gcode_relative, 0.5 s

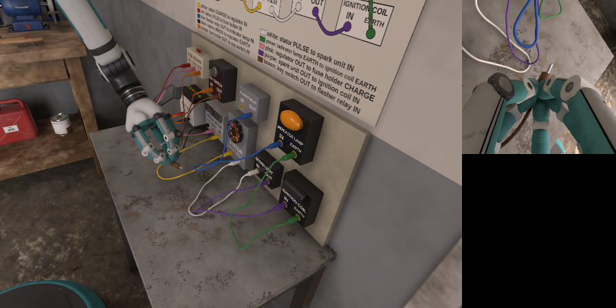R 515 -233 131, 3 -73 -68, -97 14 -18, 6, tips 0 -12 146, 8 -3 144, 8 8 147, -4 9 145, -9 -5 145. Base. Camera 216 -711 553, 59 55 -59, 71 -70 5

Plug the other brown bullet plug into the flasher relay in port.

G91 G1 X4.2 Y0.5 Z30.9 A-0.6 B2.3 C13.3 S0.0
